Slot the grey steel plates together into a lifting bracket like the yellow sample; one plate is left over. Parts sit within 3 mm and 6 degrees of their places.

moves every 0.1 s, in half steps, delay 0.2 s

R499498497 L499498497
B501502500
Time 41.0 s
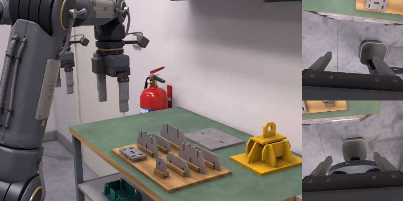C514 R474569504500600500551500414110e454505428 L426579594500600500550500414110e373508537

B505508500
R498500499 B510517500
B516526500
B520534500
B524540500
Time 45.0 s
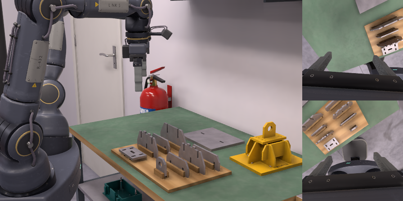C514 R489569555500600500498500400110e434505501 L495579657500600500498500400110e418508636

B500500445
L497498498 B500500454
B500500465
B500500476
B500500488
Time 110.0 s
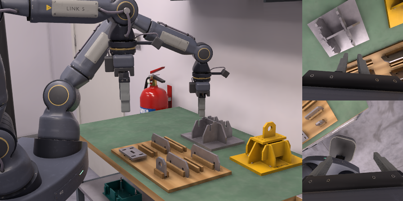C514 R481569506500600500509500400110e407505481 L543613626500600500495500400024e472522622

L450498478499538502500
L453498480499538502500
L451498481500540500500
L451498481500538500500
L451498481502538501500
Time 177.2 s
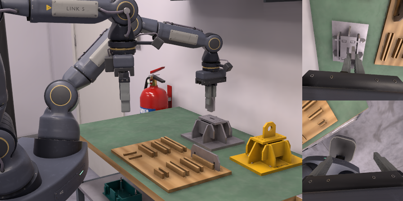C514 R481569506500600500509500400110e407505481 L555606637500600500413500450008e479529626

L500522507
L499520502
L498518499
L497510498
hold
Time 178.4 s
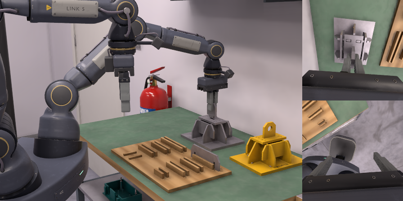C514 R481569506500600500509500400110e407505481 L557613641500600500413500450008e482533627

hold
hold
hold
L499498497
L499500497
L498500496
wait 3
L498498499
hold
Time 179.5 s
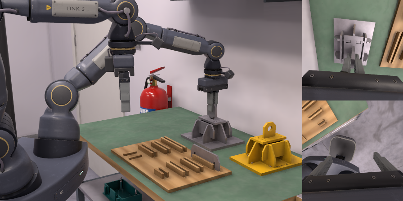C514 R481569506500600500509500400110e407505481 L557613640500600500413500450008e482534627

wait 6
L498496499501498498500
L498498499
hold
L497500498
L497500498
L497500498
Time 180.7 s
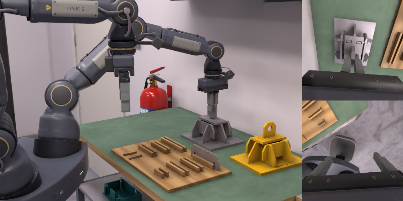C514 R481569506500600500509500400110e407505481 L557614640501600500414501449008e482533627

L497502498
L498504499
L497504501
L498502499
L498502499
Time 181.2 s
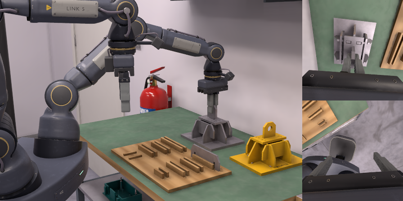C514 R481569506500600500509500400110e407505481 L557615640501600500414501449008e482534627

L498502499
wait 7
L498500499500500500525
hold
hold
hold
hold
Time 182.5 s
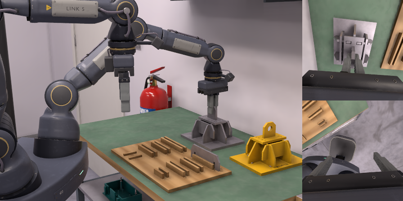C514 R481569506500600500509500400110e407505481 L557616640501600500414500449008e483534627

hold
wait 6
L497496498
hold
hold
hold
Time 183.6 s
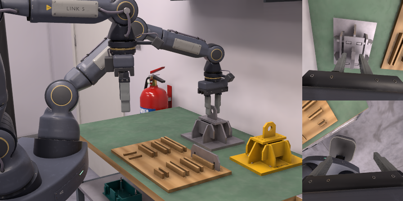C514 R481569506500600500509500400110e407505481 L557616640501600500414501449033e483534627

L496488500500500500540
L496474500500500500540
L498462499500500500540
L497456498500500500540
L497450498500500500540
L497446498500500500540
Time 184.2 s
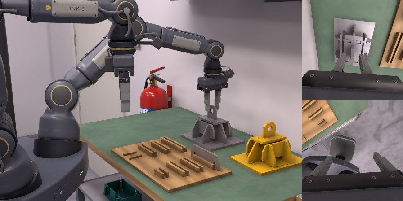C514 R481569506500600500509500400110e407505481 L557611640500600500414500449041e482533627

L496440500500500500540
L488438500
L472444499
L459448498
L447460498
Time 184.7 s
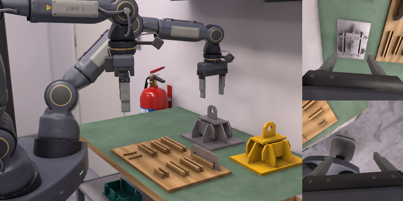C514 R481569506500600500509500400110e407505481 L556597640500600500414500449085e479529626

L438468497
L436474497
L438476497
L441478496
L446480497
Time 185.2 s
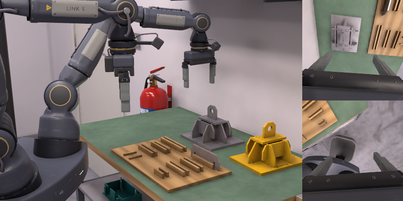C514 R481569506500600500509500400110e407505481 L543587639501600500414501449110e465519627

L450480497
L454482497
L465486499
L471490501
hold
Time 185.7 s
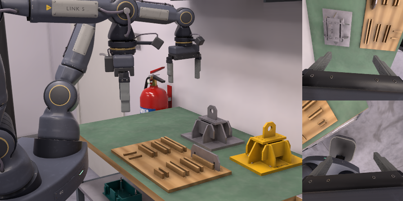C514 R481569506500600500509500400110e407505481 L529582639501600500414501449110e451512627

hold
L498498499
hold
hold
hold
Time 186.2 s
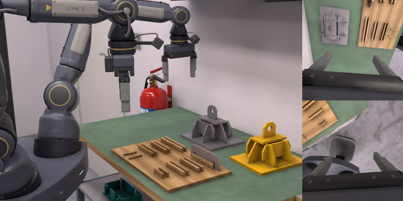C514 R481569506500600500509500400110e407505481 L525581639500600500414500449110e448511627

hold
hold
hold
hold
hold
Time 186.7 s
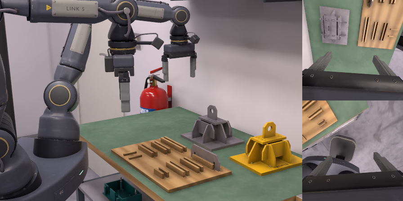C514 R481569506500600500509500400110e407505481 L525581639500600500414500449110e448511627

hold
